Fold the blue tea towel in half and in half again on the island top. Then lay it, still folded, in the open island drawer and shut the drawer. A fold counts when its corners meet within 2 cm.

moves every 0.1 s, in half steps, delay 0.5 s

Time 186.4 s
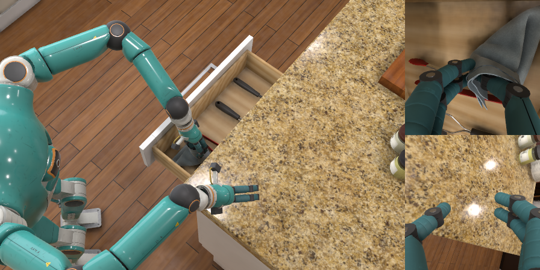C564 R524806354564571531577439482059t500461645i512537647m488538646e431764286 L493884417528593477429537560000t500509646i512496647m488496648e428805482

hold
hold
L489478511506500508500
L477456519513500513500
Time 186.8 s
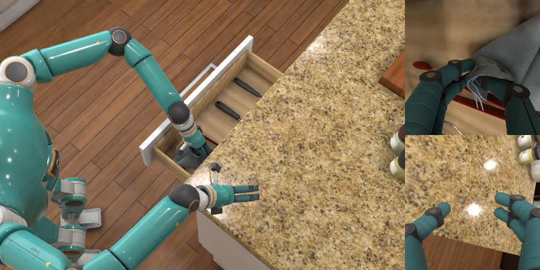C564 R524806354564571531577439482059t500461645i512537647m488538646e431764286 L497890414535589471432546557000t500509646i512496647m488496648e429811481

L475444519513500513500
L475444519511500511500
L479440519507500510500
L479436517504500508500
L483434513
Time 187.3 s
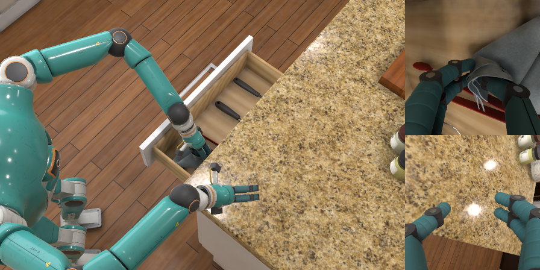C564 R524806354564571531577439482059t500461645i512537647m488538646e431764286 L497889415534590472431544558000t500509646i512496647m488496648e429810481

L488436509502500502500
L498438502498500496500e491466511
L508442492491500490500e491472511
L517456487487500487500e491486511
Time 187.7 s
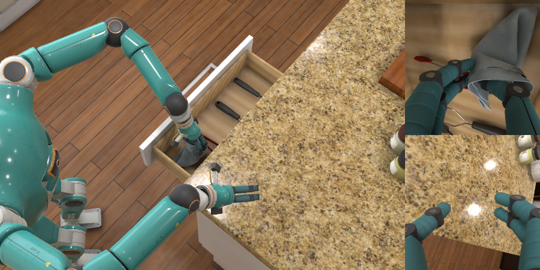C564 R524806354564571531577439482059t500461645i512537647m488538646e431764286 L491877419526594479428534561000t500509646i512496647m488496648e428800484

L523470481485502483500
L525486481485502483500
L523500481485500485500
L527506478485500485500
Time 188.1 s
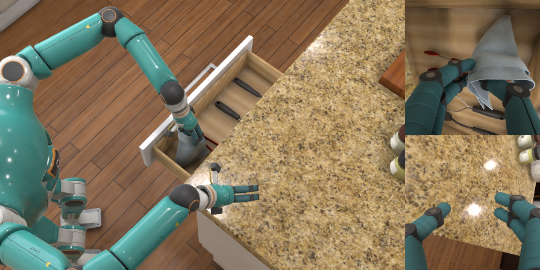C564 R524806354564571531577439482059t500461645i512537647m488538646e431764286 L489862421526594479428533561000t500509646i512496647m488496648e425793487

L525512477487500485500
L517508485
L506502496498500496500
hold
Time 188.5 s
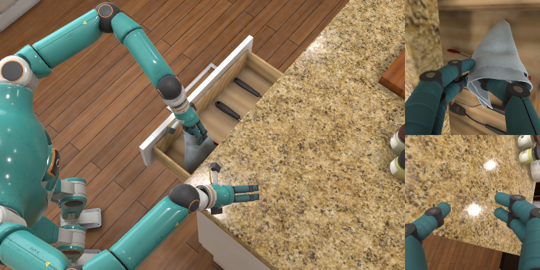C564 R524806354564571531577439482059t500461645i512537647m488538646e431764286 L494855417536588470433547557000t500509646i512496647m488496648e423792489

hold
hold
hold
hold
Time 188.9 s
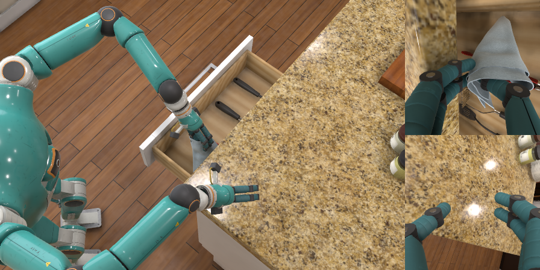C564 R524806354564571531577439482059t500461645i512537647m488538646e431764286 L499857413544582463438558553000t500509646i512496647m488496648e424795489

hold
hold
hold
hold
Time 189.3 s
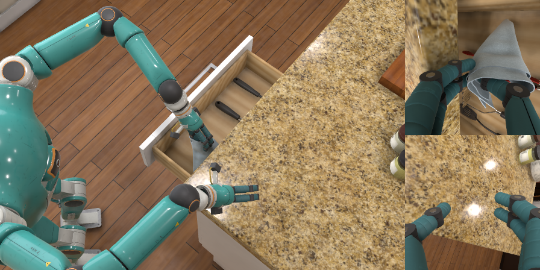C564 R524806354564571531577439482059t500461645i512537647m488538646e431764286 L499857413545581462438559553000t500509646i512496647m488496648e424795489

hold
hold
hold
hold
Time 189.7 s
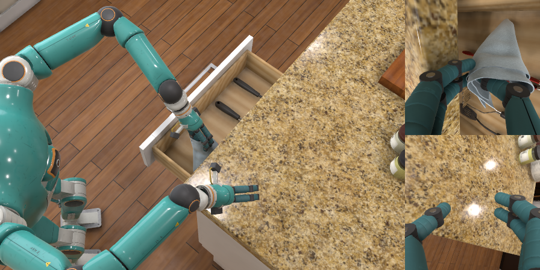C564 R524806354564571531577439482059t500461645i512537647m488538646e431764286 L499857413545581462438559553000t500509646i512496647m488496648e424795489

hold
hold
hold
hold
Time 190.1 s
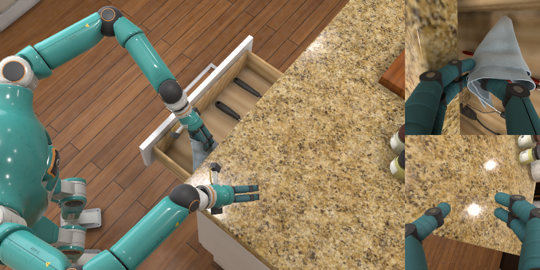C564 R524806354564571531577439482059t500461645i512537647m488538646e431764286 L499857413545581462438559553000t500509646i512496647m488496648e424795489

hold
hold
hold
hold
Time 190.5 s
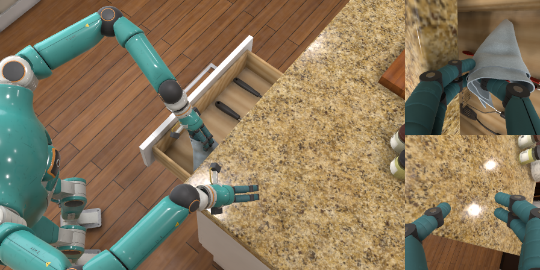C564 R524806354564571531577439482059t500461645i512537647m488538646e431764286 L499857413545581462438559553000t500509646i512496647m488496648e424795489

hold
hold
hold
hold
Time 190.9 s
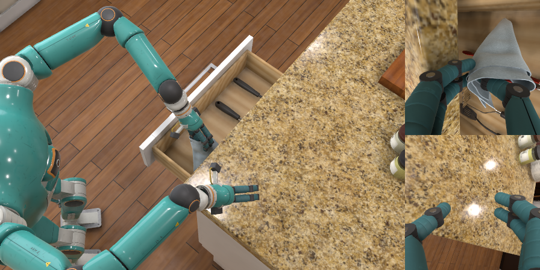C564 R524806354564571531577439482059t500461645i512537647m488538646e431764286 L499857413545581462438559553000t500509646i512496647m488496648e424795489

hold
hold
hold
hold
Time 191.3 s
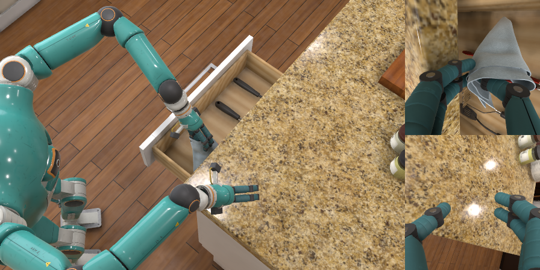C564 R524806354564571531577439482059t500461645i512537647m488538646e431764286 L499857413545581462438559553000t500509646i512496647m488496648e424795489

hold
hold
hold
hold
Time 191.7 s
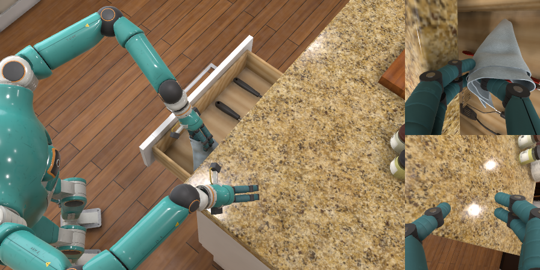C564 R524806354564571531577439482059t500461645i512537647m488538646e431764286 L499857413545581462438559553000t500509646i512496647m488496648e424795489

hold
hold
hold
hold
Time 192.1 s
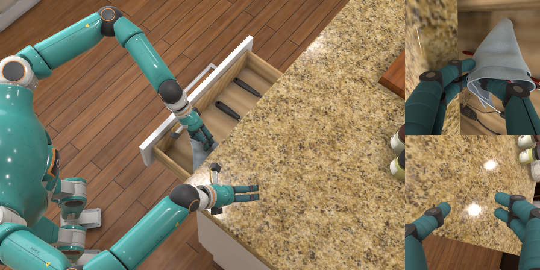C564 R524806354564571531577439482059t500461645i512537647m488538646e431764286 L499857413545581462438559553000t500509646i512496647m488496648e424795489

hold
L498514500498498502500
L496528502498494504500
L494536502498492504500
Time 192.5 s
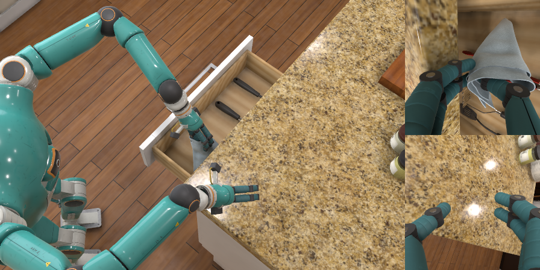C564 R524806354564571531577439482059t500461645i512537647m488538646e431764286 L499857413545581462438559553000t500509646i512496647m488496648e424795489

L492536502496492506500
L488534505496490508500
L486532507499486510500
L482532507499484514500
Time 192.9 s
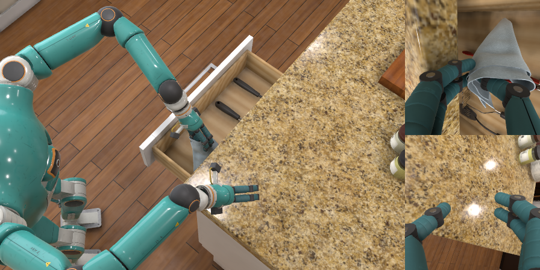C564 R524806354564571531577439482059t500461645i512537647m488538646e431764286 L499858413545581462438558552000t500509646i512496647m488496648e424796489

L480532509499484518500
L480532509501484518500
L482532509503484516500
L486530509501484516500
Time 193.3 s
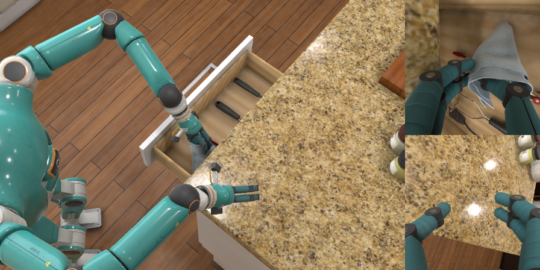C564 R524806354564571531577439482059t500461645i512537647m488538646e431764286 L497865413543582464432556546000t500509646i512496647m488496648e424800489

L486530509501484516500
L488530509503484514500
L490528509505484514500
L494518506502490508500
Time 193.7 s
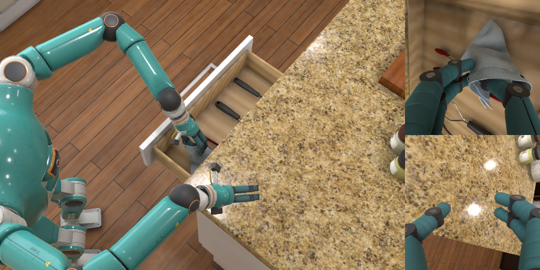C564 R524806354564571531577439482059t500461645i512537647m488538646e431764286 L493873415538587468420548537000t500509646i512496647m488496648e424802489

hold
hold
L500498500500500500500
hold
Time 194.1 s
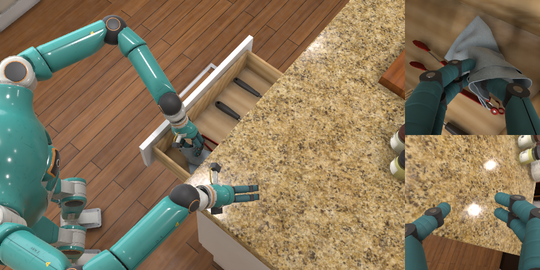C564 R524806354564571531577439482059t500461645i512537647m488538646e431764286 L489879417531591474412538528000t500509646i512496647m488496648e425804487

hold
L506478498496496496500
L512456497492494494500e495478510
L516448497490494493500e493474512
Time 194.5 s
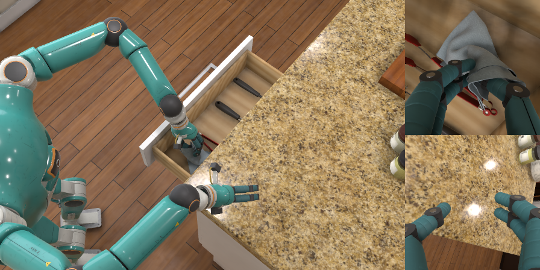C564 R524806354564571531577439482059t500461645i512537647m488538646e431764286 L489882418529593476409534524000t500509646i512496647m488496648e426805486

L516450497488492493500
L516446495488490495500
L518442495488490495500
L518442493488490495500t500475486
L518446493488490497500
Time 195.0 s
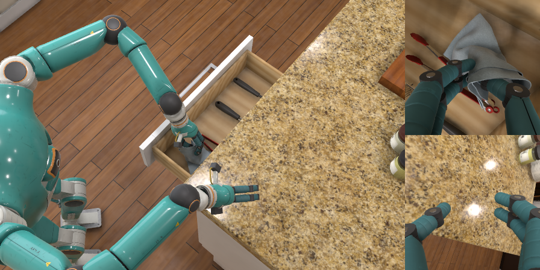C564 R524806354564571531577439482059t500461645i512537647m488538646e431764286 L490877418532591474409537521000t500509646i512496647m488496648e425803487

L520462493488492495500
L522480491490496493500
L521496489492498492500
L519502487491500490500
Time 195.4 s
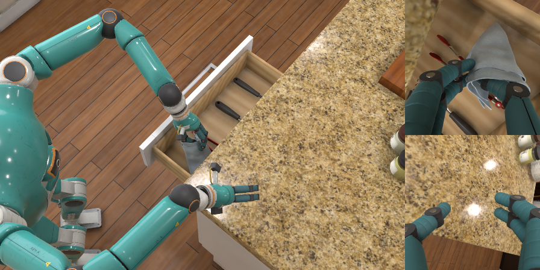C564 R524806354564571531577439482059t500461645i512537647m488538646e431764286 L494865417538587468410543511000t500509646i512496647m488496648e423798490

L512504491
hold
hold
hold
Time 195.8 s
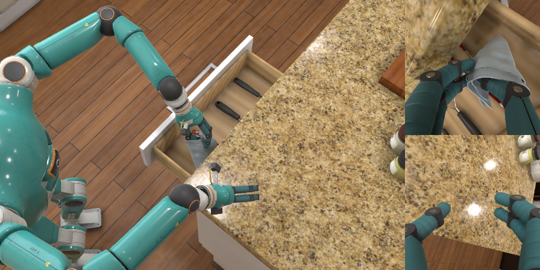C564 R524806354564571531577439482059t500461645i512537647m488538646e431764286 L498856415543582463412547502000t500509646i512496647m488496648e423797491

hold
hold
hold
hold
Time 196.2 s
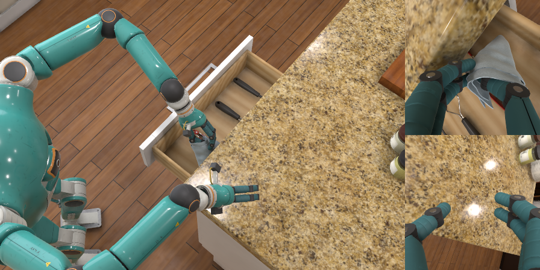C564 R524806354564571531577439482059t500461645i512537647m488538646e431764286 L501857413547579460414551500000t500509646i512496647m488496648e424799490

hold
hold
hold
hold
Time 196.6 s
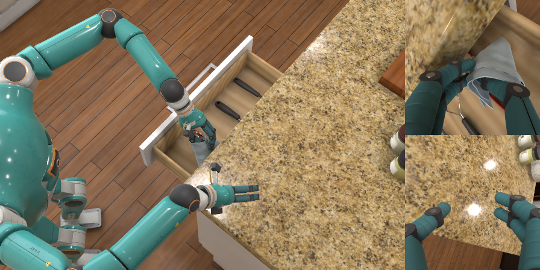C564 R524806354564571531577439482059t500461645i512537647m488538646e431764286 L501857413547579460414551500000t500509646i512496647m488496648e424799490

hold
hold
hold
hold
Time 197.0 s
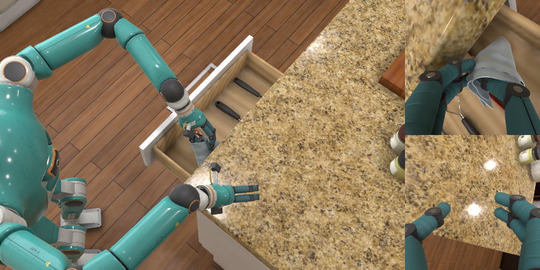C564 R524806354564571531577439482059t500461645i512537647m488538646e431764286 L501857413547579460414551500000t500509646i512496647m488496648e423799490

hold
hold
hold
L494514502
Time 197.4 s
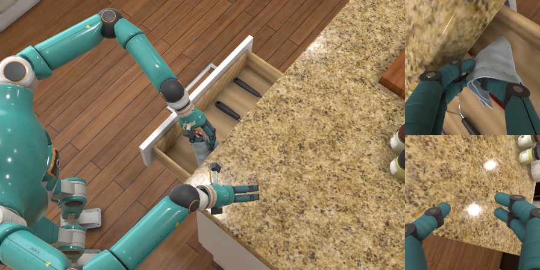C564 R524806354564571531577439482059t500461645i512537647m488538646e431764286 L501857413547579460414551500000t500509646i512496647m488496648e423799490

L490528505
L484534507502500502500
L480532505502500504500
L474530505502500504500
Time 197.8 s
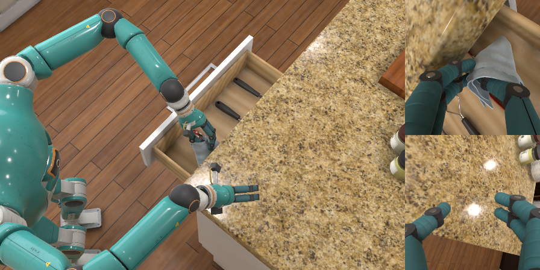C564 R524806354564571531577439482059t500461645i512537647m488538646e431764286 L501857413547579460414551500000t500509646i512496647m488496648e423799490

L468528506504500504500
L462526506504500506500e493498510
L460526506504500506500e492496508
L462526504506500506500
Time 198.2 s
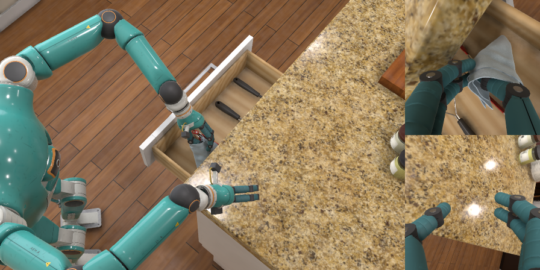C564 R524806354564571531577439482059t500461645i512537647m488538646e431764286 L499862414546579461414551500000t500509646i512496647m488496648e423801491

L464528504506500508500
L464532504507500510500
L468528504506500508500
L476528505506500508500
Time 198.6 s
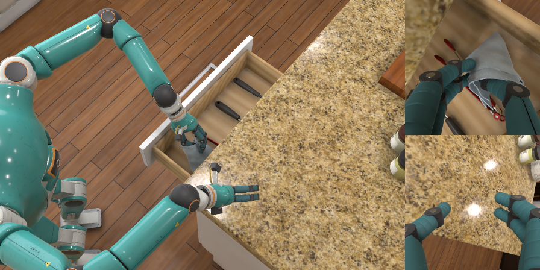C564 R524806354564571531577439482059t500461645i512537647m488538646e431764286 L492868415544582463412548501000t500509646i512496647m488496648e421802493

L484526505509500510500
L490526509509500512500
L497524512511500511500
L503522516511500511500
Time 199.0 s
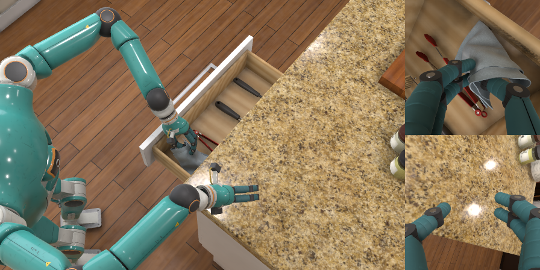C564 R524806354564571531577439482059t500461645i512537647m488538646e431764286 L484874416539586467410543503000t500509646i512496647m488496648e420803494

L509518516511500511500
L515518519509500512500
L519516521509500512500
L521516521509500510500
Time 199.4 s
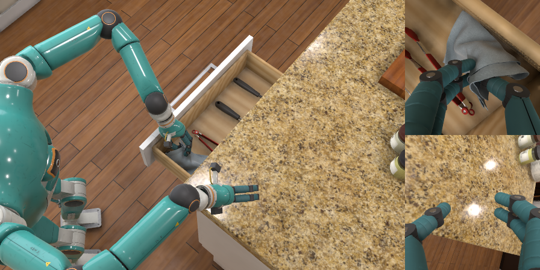C564 R524806354564571531577439482059t500461645i512537647m488538646e431764286 L480880418533590472407536506000t500509646i512496647m488496648e421804493

L523514519508500508500
L523512521506500506500
L523512519506502504500
L525512519506504504500
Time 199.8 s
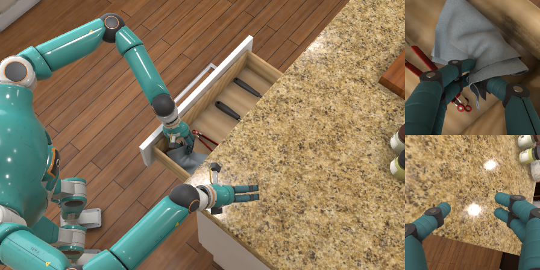C564 R524806354564571531577439482059t500461645i512537647m488538646e431764286 L481885422525594479404527508000t500509646i512496647m488496648e424805490

L525510517504504504500
L515504511
L504502504502502500500
hold
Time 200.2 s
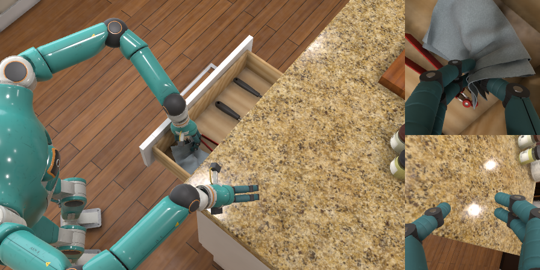C564 R524806354564571531577439482059t500461645i512537647m488538646e431764286 L486888426519597484403520510000t500509646i512496647m488496648e426806486

hold
hold
L498502492500510496500
L493504484497520490500
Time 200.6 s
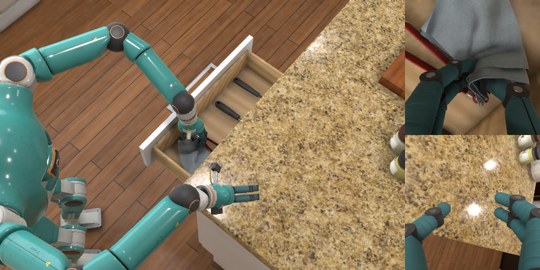C564 R524806354564571531577439482059t500461645i512537647m488538646e431764286 L490890430516598486402517513000t500509646i512496647m488496648e427807483

L491506480497522488500
L493504480499522488500
L493506482499524490500
L493506484499522490500
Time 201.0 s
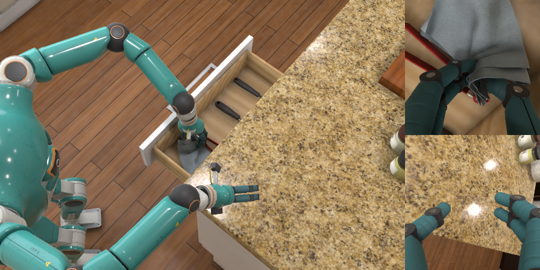C564 R524806354564571531577439482059t500461645i512537647m488538646e431764286 L490890430516598487403518514000t500509646i512496647m488496648e428807483

L495504488500514494500
hold
hold
hold
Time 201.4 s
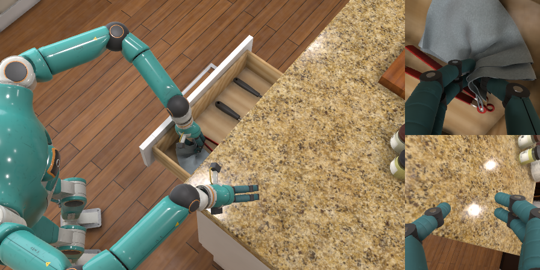C564 R524806354564571531577439482059t500461645i512537647m488538646e431764286 L489891425522596483408526530000t500509646i512496647m488496648e427808484

hold
hold
hold
hold
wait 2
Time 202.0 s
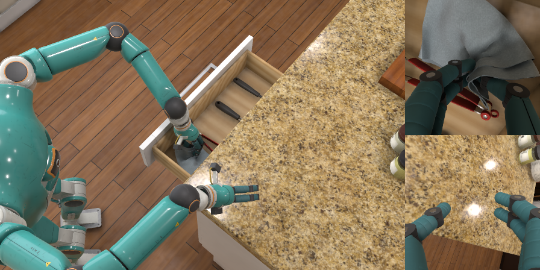C564 R524806354564571531577439482059t500461645i512537647m488538646e431764286 L488892423523595481412529538000t500509646i512496647m488496648e426809485

hold
hold
L510500491498502494500
L521502481493504490500
L525504477493504490500
L523502479493504490500
L513500487
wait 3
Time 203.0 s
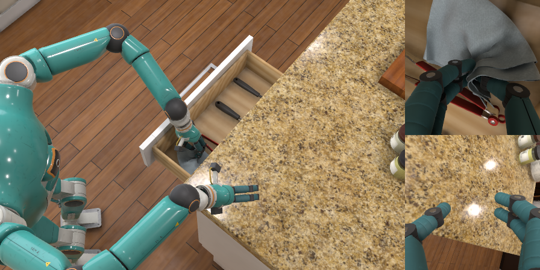C564 R524806354564571531577439482059t500461645i512537647m488538646e431764286 L491892421527594477414534539000t500509646i512496647m488496648e427810484

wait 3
Lt500478488i500515492m500518490
Lt500491494i500503496m500505495
L500498502t500506498i500490499m500490498
L500498504t500501499i500496500m500496499
L500498504t500510501i500488501m500488500
L498500504t500506501i500493501m500493501
L494500506502500502500t500513500i500487500m500486500
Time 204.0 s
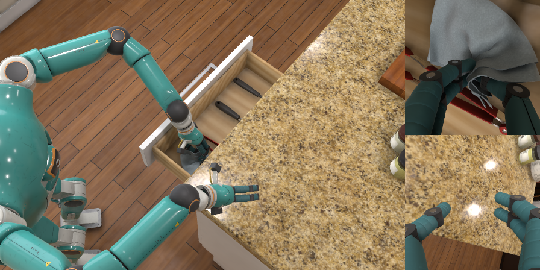C564 R524806354564571531577439482059t500461645i512537647m488538646e431764286 L494892418530592475416538539000t500509646i512496647m488496648e427811483

L493500510t500503500i500496500m500496500
L493500510502500504500t500509500i500490500m500490500
L491500511504500504500t500504500i500496500m500496500
L489498511504500506500t500510500i500490500m500490500
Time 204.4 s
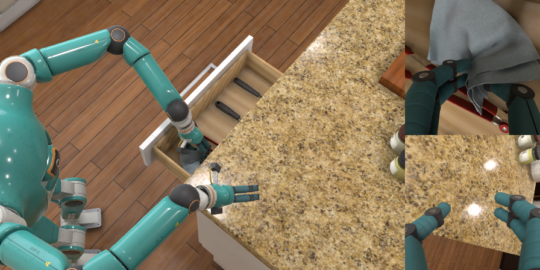C564 R524806354564571531577439482059t500461645i512537647m488538646e431764286 L494892419530592475416538539006t500512645i512489646m488490646e427811483

L487498513504500506500t500503500i500496500m500496500
L489498515506498508500t500508500i500492500m500492500
L491498515506496508500
L493498510504498508500
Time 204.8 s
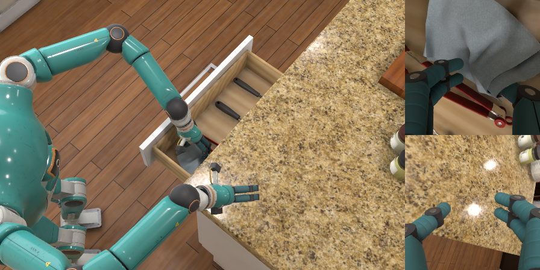C564 R524806354564571531577439482059t500461645i512537647m488538646e431764286 L492892421528593476416536540025t500522645i512479646m488479647e426811484

L493496510504500508500
L496492508506498508500
L498488504506496508500e509484489
L500492500
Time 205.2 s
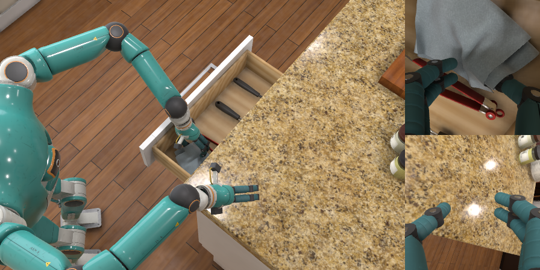C564 R524806354564571531577439482059t500461645i512537647m488538646e431764286 L489891424524595480414531541041t500530645i512471646m488471647e426809485

hold
hold
hold
L500488504502498504500
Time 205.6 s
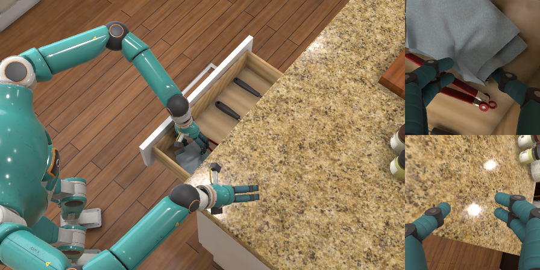C564 R524806354564571531577439482059t500461645i512537647m488538646e431764286 L488890426519597484412524540050t500534645i512467646m488467647e427808484

L500474508504496506500
L501462510502492504500
L500454508500490504500t500496500i500504500m500504500
L500444506498488502500t500495500i500505500m500505500
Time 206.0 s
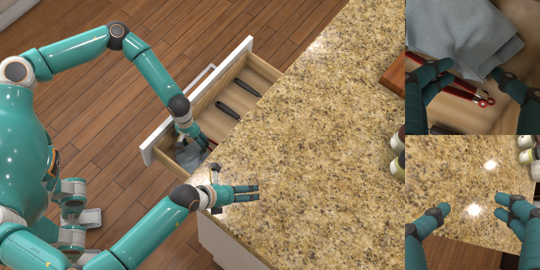C564 R524806354564571531577439482059t500461645i512537647m488538646e431764286 L488889426517597486411522540050t500534645i512467646m488467647e428806483

L498440502498486502500t500499500i500501500m500501500
L494440500496482500500t500494499i500505499m500505499
L486440497492476498500t500497500i500503500m500503500
L482436495488472495500t500495500i500504500m500505500
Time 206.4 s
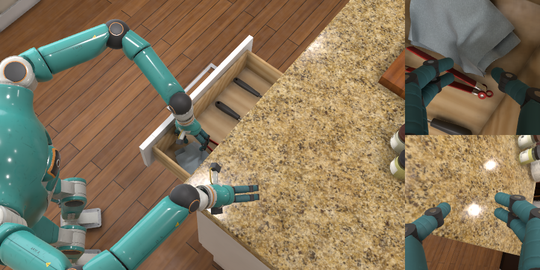C564 R524806354564571531577439482059t500461645i512537647m488538646e431764286 L488884428515598488409519537050t500534645i512467646m488467647e428803484

L478436495488472493500t500496500i500504500m500504500
L480434497488472493500i500502500m500502500e473462528
L484434501488474495500t500489497i500508498m500508498e473464526
L486434503488474493500t500498500i500501500m500502500e473468524
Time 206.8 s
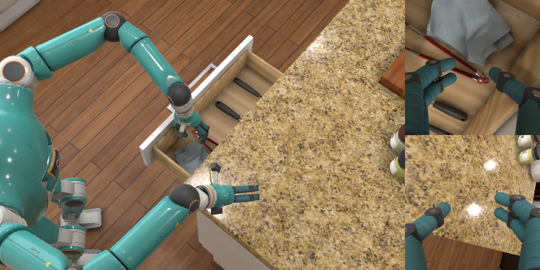C564 R524806354564571531577439482059t500461645i512537647m488538646e431764286 L487871428516598488405519526043t500531645i512471646m488471646e426797486

L486440505490476493500t500492498i500506499m500507499
L492460502494486494500t500504502i500498501m500498501
L496490500
hold
